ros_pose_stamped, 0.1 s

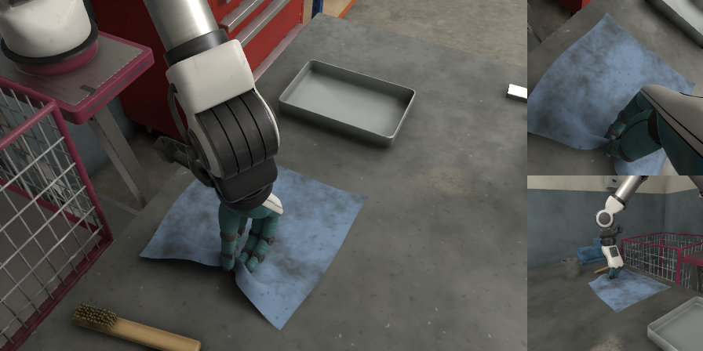R 51 -631 31, -48 0 -88, 88 0 -48, 0, tips 16 38 125, 22 51 126, 4 53 126, -13 47 121. Camera -225 -827 578, 58 32 -75, 47 -88 0
pose: {position: {x: 0.0509, y: -0.6311, z: 0.0311}, orientation: {x: -0.683, y: -0.686, z: 0.178, w: 0.175}}
gripper: {position: 0.0000}
thumb: {thumb_x: 0.0163, thumb_y: 0.0378, thumb_z: 0.1255}
index: {index_x: 0.0222, index_y: 0.0511, index_z: 0.1259}
middle: {middle_x: 0.0040, middle_y: 0.0529, middle_z: 0.1258}
ring: {ring_x: -0.0125, ring_y: 0.0471, ring_z: 0.1214}

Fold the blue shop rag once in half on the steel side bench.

pose: {position: {x: 0.0540, y: -0.6299, z: 0.0342}, orientation: {x: -0.659, y: -0.676, z: 0.234, w: 0.233}}
thumb: {thumb_x: 0.0195, thumb_y: 0.0744, thumb_z: 0.1074}
index: {index_x: 0.0185, index_y: 0.0307, index_z: 0.1159}
middle: {middle_x: 0.0048, middle_y: 0.0416, middle_z: 0.1197}
ring: {ring_x: -0.0125, ring_y: 0.0472, ring_z: 0.1211}
